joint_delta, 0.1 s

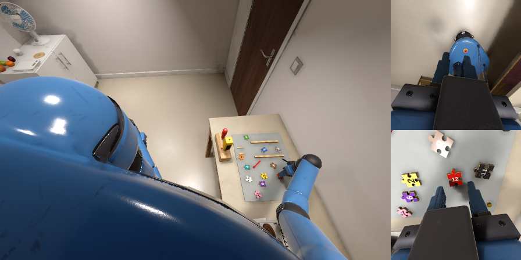R joints 12 23 59 0 -83 -51, 553 -321 70, -1 0 -100, 63 -78 0, 44. L joints 62 -8 122 0 -113 -22, 219 471 196, 0 0 -100, 64 -77 0, 26. Torso joints 828. Base. Camera 89 35 938, 45 27 -85, 52 -86 0

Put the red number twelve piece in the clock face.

R499516421500565501500 B500500500
